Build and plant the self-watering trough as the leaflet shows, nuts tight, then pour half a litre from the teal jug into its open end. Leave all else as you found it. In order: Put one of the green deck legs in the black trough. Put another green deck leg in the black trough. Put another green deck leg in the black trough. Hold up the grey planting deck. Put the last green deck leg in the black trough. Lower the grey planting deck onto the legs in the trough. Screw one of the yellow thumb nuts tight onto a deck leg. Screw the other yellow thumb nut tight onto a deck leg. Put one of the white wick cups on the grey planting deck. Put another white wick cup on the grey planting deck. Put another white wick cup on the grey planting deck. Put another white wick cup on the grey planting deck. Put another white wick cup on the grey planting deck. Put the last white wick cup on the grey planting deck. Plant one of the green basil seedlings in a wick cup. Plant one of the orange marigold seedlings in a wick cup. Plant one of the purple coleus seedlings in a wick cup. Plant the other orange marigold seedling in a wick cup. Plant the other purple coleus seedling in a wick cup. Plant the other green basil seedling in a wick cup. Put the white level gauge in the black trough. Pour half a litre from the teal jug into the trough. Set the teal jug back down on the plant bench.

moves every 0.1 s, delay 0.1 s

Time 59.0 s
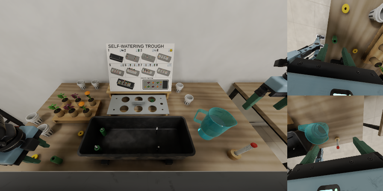C545 R615580308500600500600500500110e642515237 L401619277500600500499500600045e357547216 E500546

L500514500
L500508499
hold
L500500500
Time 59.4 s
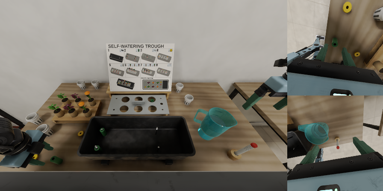C545 R615580308500600500600500500110e642515237 L401625277500600500499500600045e357548217 E500546

hold
hold
hold
L500511500500500500503
L501521500500500500496
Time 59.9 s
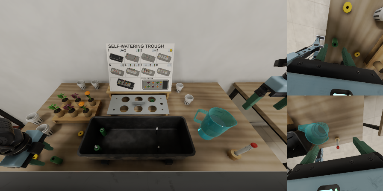C545 R615580308500600500600500500110e642515237 L401625277500600500499500600045e357548217 E500546

L501526499
L501525499500500500491
L500521500
L501516500
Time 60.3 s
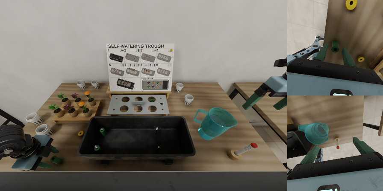C545 R615580308500600500600500500110e642515237 L401636277500600500499500600040e357549222 E500546

L501509500
hold
hold
L500500500500500500460
hold
